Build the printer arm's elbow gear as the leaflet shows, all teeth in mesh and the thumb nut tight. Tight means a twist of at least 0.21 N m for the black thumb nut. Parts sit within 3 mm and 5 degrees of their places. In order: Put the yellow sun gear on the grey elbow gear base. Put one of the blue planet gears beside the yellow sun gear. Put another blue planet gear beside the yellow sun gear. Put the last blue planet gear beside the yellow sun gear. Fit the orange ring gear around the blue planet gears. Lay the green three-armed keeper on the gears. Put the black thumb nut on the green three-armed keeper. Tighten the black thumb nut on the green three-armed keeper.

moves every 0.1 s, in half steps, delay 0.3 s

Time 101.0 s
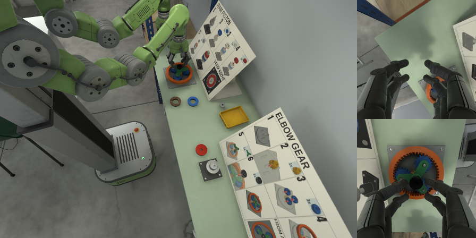C562 R504664423501600499407500464035t519474646i518526647m482525646r482475647e460612361 L488659460500600500596500471032t518524647i518476647m482476647r482523647e423621424

R495500480500386500500
R497498480500386500500
R500498480500386500500
R503498480500388500500
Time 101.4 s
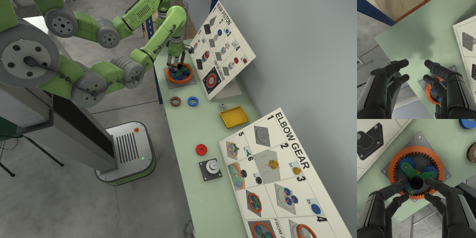C562 R503664420501600500467500405035t519474646i518526647m482525646r482475647e458613359 L488659460500600500596500471032t518524647i518476647m482476647r482523647e423621424

R506498480500386500500
R510498485500390500500
R509498489500404500500
R509498492500422500500
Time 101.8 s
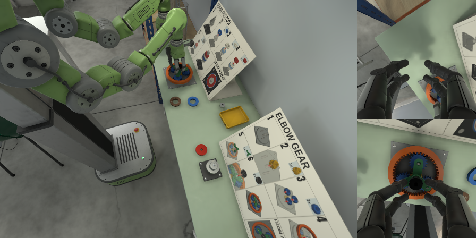C562 R503664417501600501541500409035t519474646i518526647m482525646r482475647e457612355 L488659460500600500596500471032t518524647i518476647m482476647r482523647e423621424

R507498496500436500500
R506500497500450500500
R503500497500472500500
R500498497500490500500
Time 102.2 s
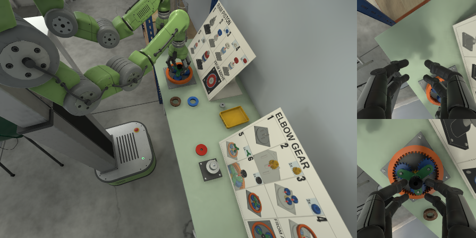C562 R506664415500600501594500465035t519474646i518526647m482525646r482475647e457610354 L488659460500600500596500471032t518524647i518476647m482476647r482523647e423621424

hold
hold
R497498497500508500500t500502500i500497500m500498500r500503500
R496498499500518500500t500508500i500491500m500492500r500505500
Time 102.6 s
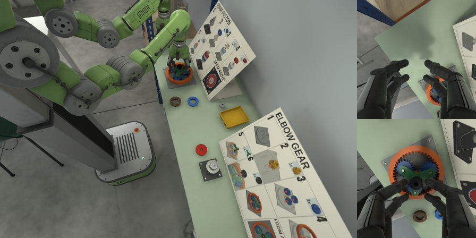C562 R506664416500600501599501484035t519474646i518526647m482525646r482475647e458608354 L488659460500600500596500471032t518524647i518476647m482476647r482523647e423621424

R494498500500534500500t500510500i500495500m500490500r500505500
R490498501500552500500t500504500i500494500m500496500r500505500
R487498504500578500500t500499500i500499500m500496501r500505500
R486500508500602500500t500501499i500498499m500500501r500503499
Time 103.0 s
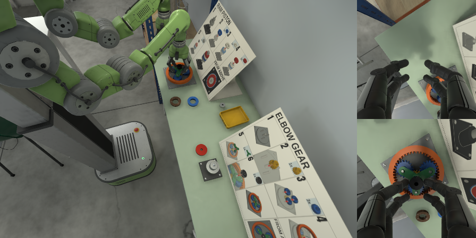C562 R506664416500600501597501474027t519479646i518521647m482521646r482478647e458609354 L488659460500600500596500471032t518524647i518476647m482476647r482523647e423621424

R487500510500612500500t500507498i500490497m500492498r500507498
R489498511500614500500t500513496i500482494m500485494r500513495
R493496513500614500500t500516494i500477491m500481491r500517492
R497498514500614500500m500487493r500513494
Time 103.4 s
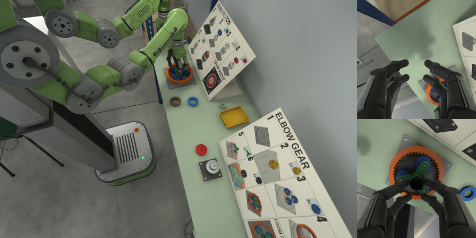C562 R504664417500600500561500421026t519480647i518522647m482517647r482483646e457611355 L488659460500600500596500471032t518524647i518476647m482476647r482523647e423621424

R501498516501614499500t500516494i500478491m500492496
R504498513501614499500
R508496511500614500500
R510496510500614500500
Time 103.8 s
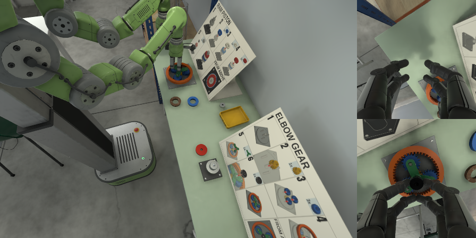C562 R503664419500600500479500402022t519482646i518520647m482505642r482493642e457612358 L488659460500600500596500471032t518524647i518476647m482476647r482523647e423621424

R513498507500614500500
R513498504500612500500
R513498499500612500500
R514498495500614500500
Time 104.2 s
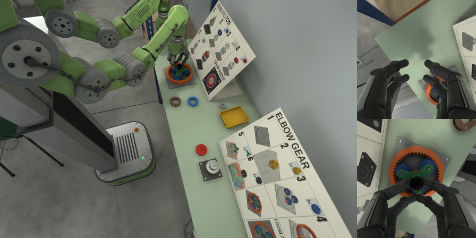C562 R504664422500600499412500453022t519482646i518520647m482505642r482493642e459612361 L488659460500600500596500471032t518524647i518476647m482476647r482523647e423621424

R514498492500614500500
R514498489500614500500
R512498486500614500500
R507496485501614499500
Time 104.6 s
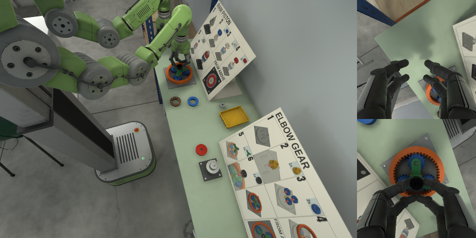C562 R507664423500600499407500536022t519482647i518519647m482505642r482493642e462612362 L488659460500600500596500471032t518524647i518476647m482476647r482523647e423621424

R506498483500614500500
R503500483500614500500
R499498482500614500500
R495498480500614500500
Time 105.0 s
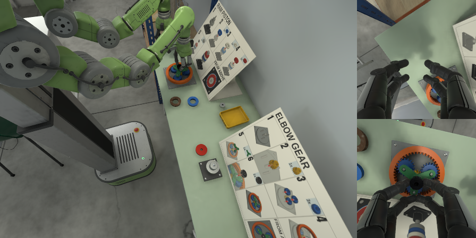C562 R510664421500600500467500594022t519481647i518519647m482505642r482493642e463613361 L488659460500600500596500471032t518524647i518476647m482476647r482523647e423621424

R490498481500614500500
R487498484500610500500
R487498487500594500500
R489498491500576500500
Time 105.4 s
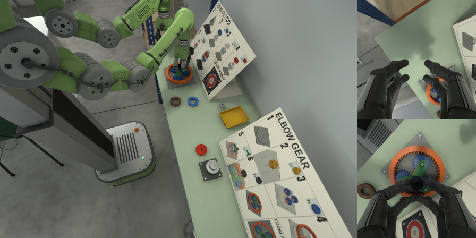C562 R510665418499600500551500586022t519481647i518519647m482505642r482493642e462616358 L488659460500600500596500471032t518524647i518476647m482476647r482523647e423621424

R489498494500562500500
R490496496500550500500
R494496497500528500500
R497498497500510500500
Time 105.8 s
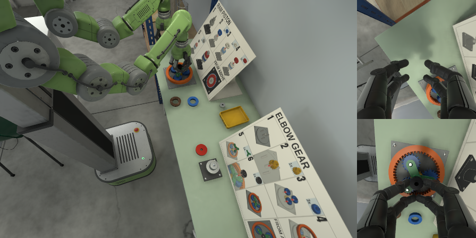C562 R508665416500600501591500541022t519482647i518519647m482505642r482493642e460619356 L488659460500600500596500471032t518524647i518476647m482476647r482523647e423621424

hold
hold
R500496497500492500500t500512496i500483494m500494498r500506498
R503496497500482500500t500504498i500494498m500498499r500502499
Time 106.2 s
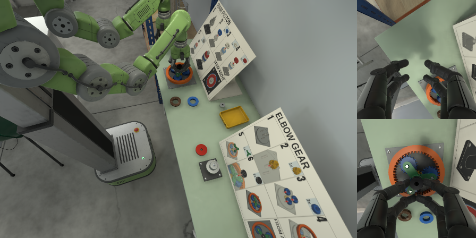C562 R507665416500600500598500518022t519482647i518520647m482505642r482493642e460619356 L488659460500600500596500471032t518524647i518476647m482476647r482523647e423621424

R506496500500466500500t500499500i500501500m500501500r500499500
R508496503500448500500t500499500i500501500m500501500r500499500
R510496504501422501500t500499500i500502500m500502500r500498500
R511498506501398501500t500499500i500502500m500502500r500498500
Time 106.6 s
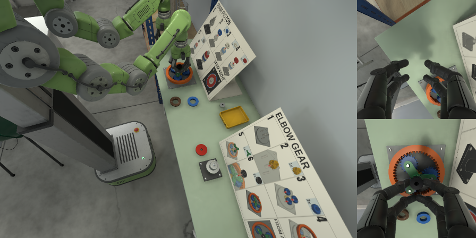C562 R508664416500600500597500524023t519481647i518520647m482505642r482493642e460619356 L488659460500600500596500471032t518524647i518476647m482476647r482523647e423621424

R511500509501388499500t500496499i500505500m500508501r500492501
R508500511501386499500t500494500m500514503r500488503
R504500513500386500500t500495499m500514503r500488503
R500500514500386500500t500499500m500511503r500491503
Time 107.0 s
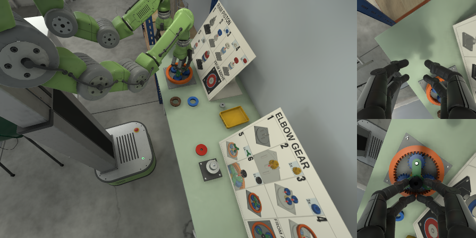C562 R510664418499600500560501580029t519478647i518522647m482507642r482490643e462617358 L488659460500600500596500471032t518524647i518476647m482476647r482523647e423621424

R497498514500388500500m500507502
R493498513500388500500t500502500i500500499m500504501r500497501
R489496511501386499500r500498500
R484496510501386499500
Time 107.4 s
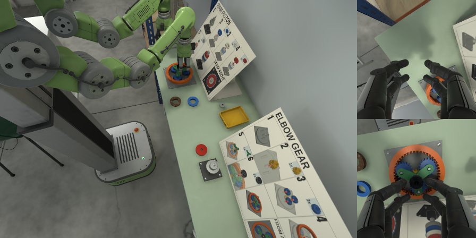C562 R510665421499600499478501597037t519473646i518526647m482522646r482477646e463614360 L488659460500600500596500471032t518524647i518476647m482476647r482523647e423621424

R482496507500386500500
R482498504500386500500
R483498500500388500500
R482500495500386500500
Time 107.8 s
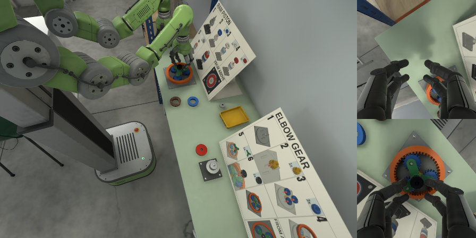C562 R508664423500600499411501546035t519475646i518526646m482525647r482475646e462612362 L488659460500600500596500471032t518524647i518476647m482476647r482523647e423621424

R483498491500386500500
R485498487500386500500
R486498483500386500500
R490498481500386500500
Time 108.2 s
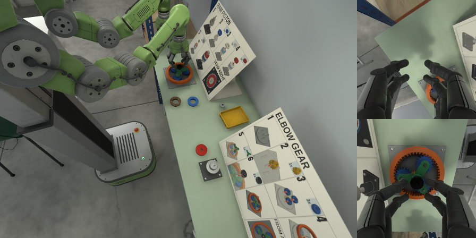C562 R504664423501600500407500462035t519475646i518526646m482525647r482475646e460611361 L488659460500600500596500471032t518524647i518476647m482476647r482523647e423621424

R493498482500386500500
R496498482500386500500
R500498480500386500500
R503498480500388500500
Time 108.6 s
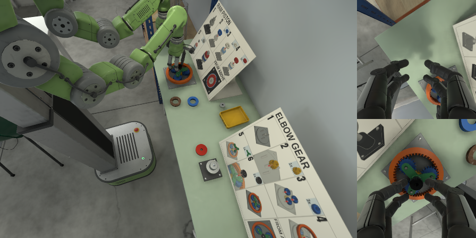C562 R503664420501600500459501409035t519475646i518526646m482525647r482475646e458612358 L488659460500600500596500471032t518524647i518476647m482476647r482523647e423621424

R506498483500388500500
R507498487500390500500
R507500490500406500500
R509500492500424500500
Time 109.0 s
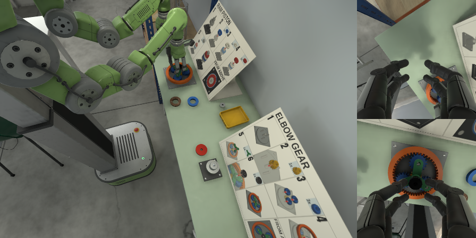C562 R504664416500600501552501415035t519475646i518526646m482525647r482475646e457611355 L488659460500600500596500471032t518524647i518476647m482476647r482523647e423621424

R507498493500438500500
R506498494500450500500
R501498496500472500500
R500498497500490500500
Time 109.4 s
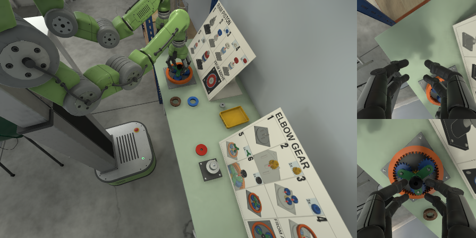C562 R506664415500600501594501466035t519475646i518526646m482525647r482475646e458608354 L488659460500600500596500471032t518524647i518476647m482476647r482523647e423621424

hold
hold
R496500499501508499500t500502500i500498500m500497500r500502500
R494500500501518499500t500508500i500492500m500492500r500508500
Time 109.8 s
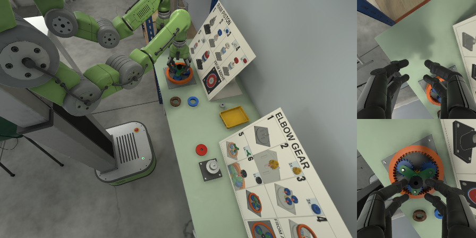C562 R507664415499600501599501484035t519475646i518526646m482525647r482475646e458607354 L488659460500600500596500471032t518524647i518476647m482476647r482523647e423621424

R493500498500534500500t500510500i500489500m500495500r500510500
R492500500500552500500t500505500i500496500m500495500r500505500
R489500505500578500500t500499500i500501500m500495500r500504500
R486500508500602500500t500506498i500492497m500493498r500506498
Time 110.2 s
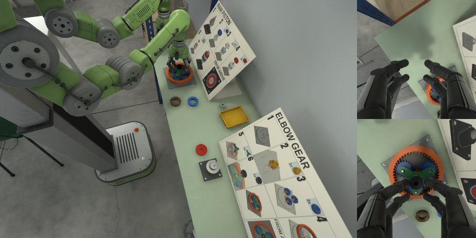C562 R506664416500600501597500478031t519477646i518524646m482522647r482477646e458608354 L488659460500600500596500471032t518524647i518476647m482476647r482523647e423621424

R489498511500612500500t500512496i500484495m500486495r500513495
R491496511500614500500t500515494i500478491m500483492r500517492
R493496513500614500500
R497498514500614500500t500516494i500478491m500491496r500509496
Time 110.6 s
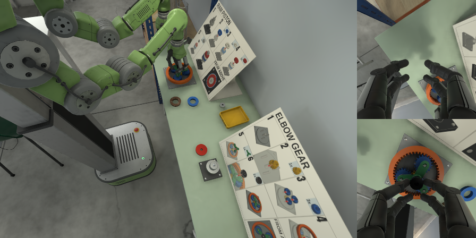C562 R504664416500600501570500428026t519480647i518521647m482516646r482484646e457610355 L488659460500600500596500471032t518524647i518476647m482476647r482523647e423621424

R501498516501614499500i500478492m500492497r500508497
R504498516501614499500
R505498514500614500500
R508500511500614500500
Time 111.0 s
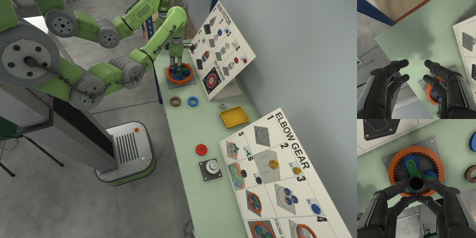C562 R503664419500600500480500402022t518482647i518520646m482506642r482494642e457611358 L488659460500600500596500471032t518524647i518476647m482476647r482523647e423621424

R510500507500614500500
R513500504501612499500
R514500500501612499500t500514495i500479492m500493497r500507497
R514500497500614500500
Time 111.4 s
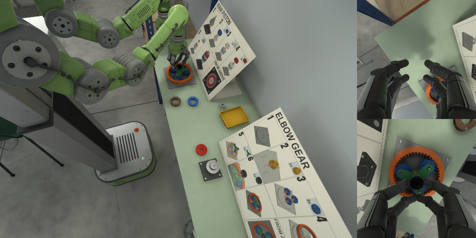C562 R504664422501600499412500452022t519482647i518520647m482506643r482494642e459611361 L488659460500600500596500471032t518524647i518476647m482476647r482523647e423621424

R516500493501616501500
R516500490501614499500i500481493m500494498r500506498
R513500487500614500500t500514495r500505498
R512500486500614500500m500495498
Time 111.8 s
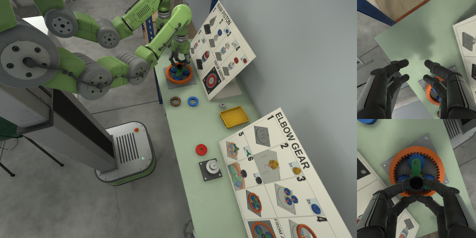C562 R507664423500600499407500536022t519481647i518519647m482506643r482494642e462611362 L488658460500600500596500471032t518524647i518476647m482476647r482523647e423621424

R507500485501614499500t500513495i500482494
R503502483501614499500i500483494m500496498r500504498
R500502483500614500500i500485494
R495502483500614500500i500485495
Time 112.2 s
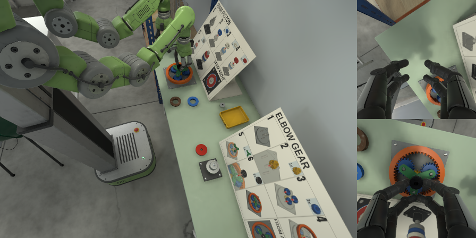C562 R510664421499600499467501594022t519481647i518519646m482506643r482494643e463612361 L488658460500600500596500471032t518524647i518476647m482476647r482523647e423621424

R492504483500614500500
R490502484500612500500t500516494i500484494m500494497r500506497
R489502489500594500500
R490500493500576500500i500483494
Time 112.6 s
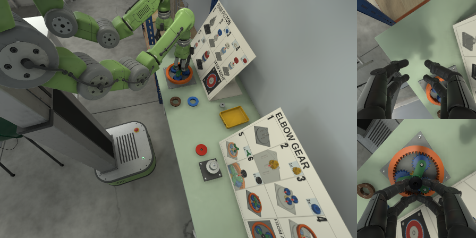C562 R510665418499600500550500587022t519480647i518518646m482506643r482494643e462615359 L488658460500600500596500471032t518524647i518476647m482476647r482523647e423621424

R492500494500562500500
R490500496499550499500t500516494m500494497
R494500497499530499500
hold
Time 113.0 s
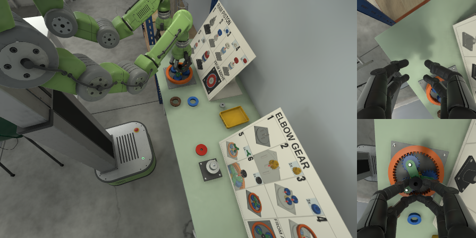C562 R509665416499600501593501537022t518480647i518518646m482506643r482494643e461618357 L488658460500600500596500471032t518524647i518476647m482476647r482523647e423621424

hold
R500502497500494500500t500512496i500486495m500495498r500505498
R501502499500484500500t500504499i500495499m500498500r500502500
R504502499500466500500t500499500i500501500m500501500r500499500
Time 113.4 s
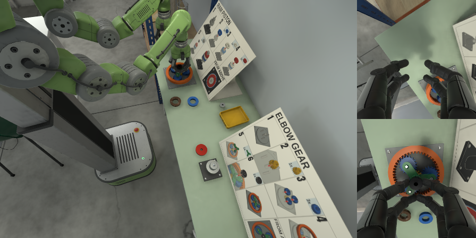C562 R508665416499600500598500519022t518480647i518518647m482506643r482494643e460619357 L488658460500600500596500471032t518524647i518476647m482476647r482523647e423621424

R506500500500446500500t500499500i500501500m500501500r500499500
R510500504500418500500t500498500i500502500m500502500r500498500
R511500509500396500500t500498500i500502500m500502500r500498500
R510498510501388499500t500495500i500505500m500508501r500492501
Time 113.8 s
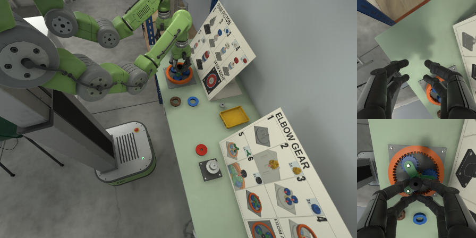C562 R508665416499600500593501537025t518479647i518520647m482507643r482493643e461618357 L488659460500600500596500471032t518524647i518476647m482476647r482523647e423621424

R505498511501388499500t500494499m500514502r500487502
R501498513500386500500t500497499m500514502r500486502
R500496514500386500500t500501499m500510502r500490502
R497496514500386500500r500494502
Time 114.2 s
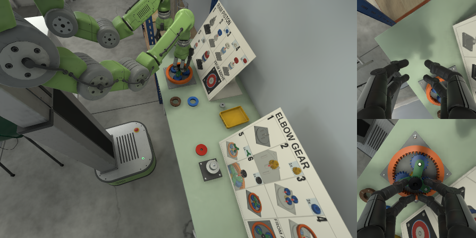C562 R510665419499600500541500591033t518475647i518523647m482512644r482488644e462616358 L488659460500600500596500471032t518524647i518476647m482476647r482523647e423621424

R493498513500388500500t500502500m500503501
R490500510500386500500
R487498507501386499500r500499500
R482498504500386500500
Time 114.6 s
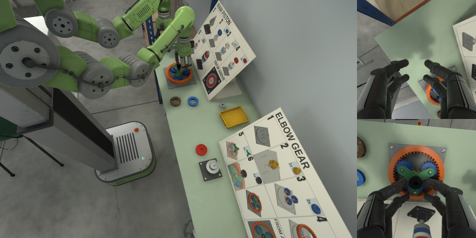C562 R509665422500600499457501590036t518474646i518525647m482524646r482476646e463613361 L488659460500600500596500471032t518524647i518476647m482476647r482523647e423621424

R480498503500386500500
R482498498500388500500
R482498495500388500500
R482498493500386500500
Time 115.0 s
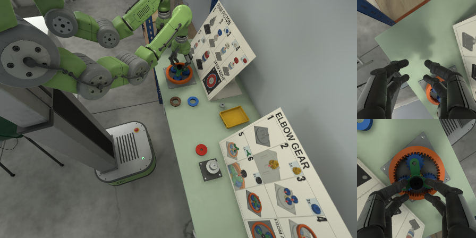C562 R506665423500600499403501525035t518475646i518525647m482525646r482475647e462611362 L488659460500600500596500471032t518524647i518476647m482476647r482523647e423621424

R485498490500386500500
R487498487500386500500e493506490
R490498484500388500500
R493500482500386500500
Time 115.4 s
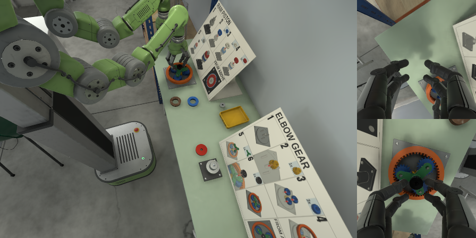C562 R504665422501600500418501443035t518475646i518525647m482525646r482475647e459612361 L488659460500600500596500471032t518524647i518476647m482476647r482523647e423621424

R496500482500386500500
R500500483500386500500
R503500483500386500500
R507498485500386500500
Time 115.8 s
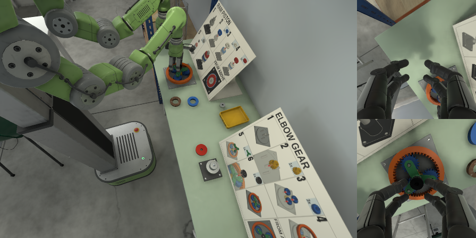C562 R503665419501600500480500402035t518475646i518525647m482525646r482475647e457613358 L488659460500600500596500471032t518524647i518476647m482476647r482523647e423621424

R510498485500390500500
R510498487500408500500
R509498492500426500500
R509498494500438500500
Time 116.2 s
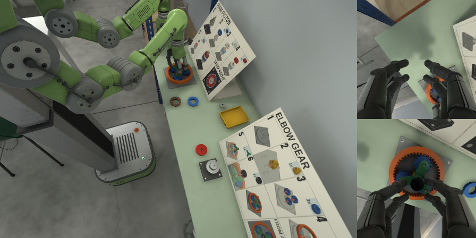C562 R504665417500600501570500428035t518475646i518525647m482525646r482475647e457611355 L488659460500600500596500471032t518524647i518476647m482476647r482523647e423621424

R507498496500448500500
R503498497500470500500
hold
hold
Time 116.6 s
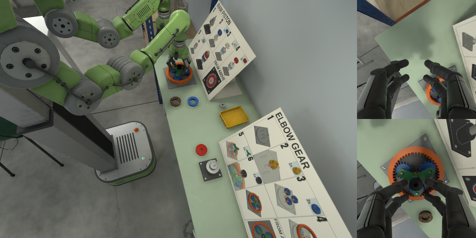C562 R506665416500600501597501475035t518475646i518525647m482525646r482475647e458609355 L488659460500600500596500471032t518524647i518476647m482476647r482523647e423621424

R496498496500506500500t500502500i500496500m500497500r500503500
R494498494500516500500t500508500i500494500m500492500r500509500
R493498496500534500500t500510500m500495500r500505500
R490498498500552500500t500505500i500494500m500495500r500505500
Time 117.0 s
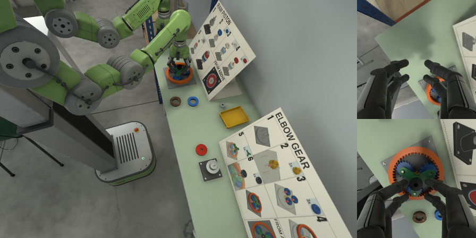C562 R507665416500600501599501483035t518475646i518525647m482525646r482475647e458608355 L488659460500600500596500471032t518524647i518476647m482476647r482523647e423621424

R487500501500580500500t500501500i500498500
R484500504500602500500t500511496i500483494m500486495r500515495
R486500508500612500500t500521491i500471486m500474488r500527487
R490500510500614500500t500525487i500465481m500470483r500531483
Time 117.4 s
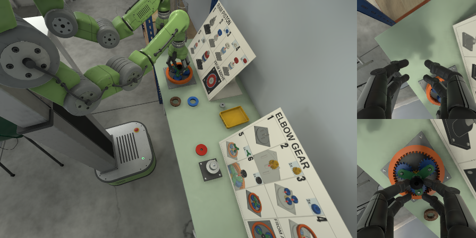C562 R505665416500600501592501460025t518480647i518521647m482519647r482481647e457609354 L488659460500600500596500471032t518524647i518476647m482476647r482523647e423621424

R493500513500614500500t500523489i500469484m500482490r500518490
R497498514499614499500t500523490i500470486m500484492r500515492
R501496513500614500500t500522491i500471487m500485493r500514493
R503496511500614500500t500521491m500486493
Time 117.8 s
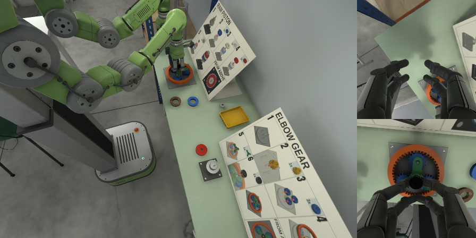C562 R503665417500600501534501406022t518481647i518519646m482506641r482495641e457612355 L488659460500600500596500471032t518524647i518476647m482476647r482523647e423621424

R506498509500614500500i500472487m500486493r500514493
R510498507500614500500t501521492i500474489m500487494r500513494
R513498504500614500500t501520492i500475489m500488494r500512494
R513498502500616500500i500476490m500489495r500511495
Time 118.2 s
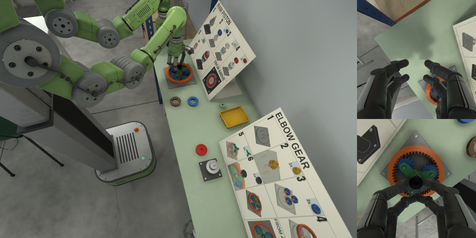C562 R502665420501600500450500413022t518481647i518518646m482505642r482495642e458613359 L488659460500600500596500471032t518524647i518476647m482476647r482523647e423621424

R514498497500616500500t500519492i500477490m500490495
R514500495500610500500t500519493i500478491r500510496
R511500492500592500500t500518493m500491496r500509496
R507498490500570500500i500478491
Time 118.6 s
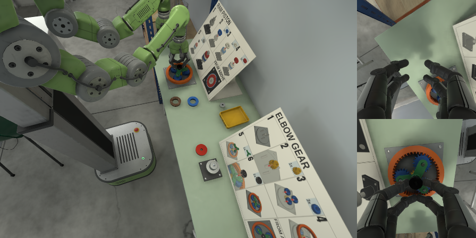C562 R505665423500600499400500493022t518480647i518518646m482506642r482495642e460613361 L488659460500600500596500471032t518524647i518476647m482476647r482523647e423621424

R503498492500548500500i500479492m500492497
R502500493500534500500t501517494r500508497
R502500493500528500500m500492497
R502498493500528500500t501516494i499480492m500493496r500507496
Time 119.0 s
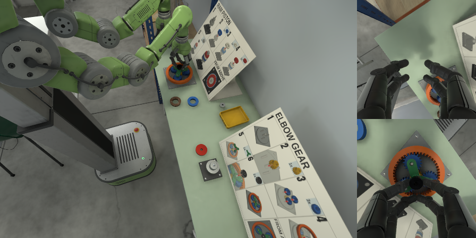C562 R508665423500600499415501553022t518481647i518519647m482506642r482494643e462613362 L488659460500600500596500471032t518524647i518476647m482476647r482523647e423621424

R503498492501528501500m500494497r500507497
R503498492501528501500t500514494i499482493m500495497r500505497
R502498493500528500500t500514495m500495498
R502498493500528500500t500513495m500496498r500504498
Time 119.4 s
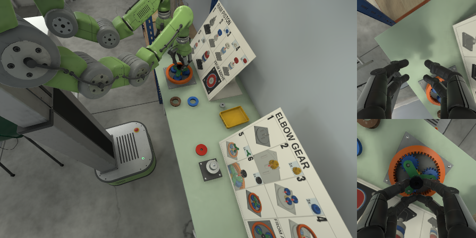C562 R509665423500600499429501571022t518481647i518519647m482506643r482494643e462613362 L488659460500600500596500471032t518524647i518476647m482476647r482523647e423621424

R500498492500528500500m500495498
R499496493500528500500r500505498
R499496493500528500500
R499496493500528500500
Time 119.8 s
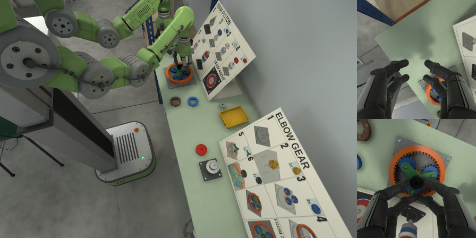C562 R509665422500600500446500584022t518482647i518520647m482506643r482494643e463613361 L488659460500600500596500471032t518524647i518476647m482476647r482523647e423621424

R497496491500528500500
R497498491500528500500
R497498491500528500500
R496498493500528500500
